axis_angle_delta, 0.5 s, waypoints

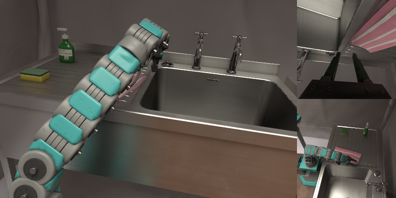R 674 -176 958, 74 18 -65, -24 97 0, 40. Camera -303 -341 1259, 89 14 -43, 19 -98 7

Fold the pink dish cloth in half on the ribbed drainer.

position: -0.4 0.2 0.5; rotation: 0.25 -0.29 -0.92 1.6
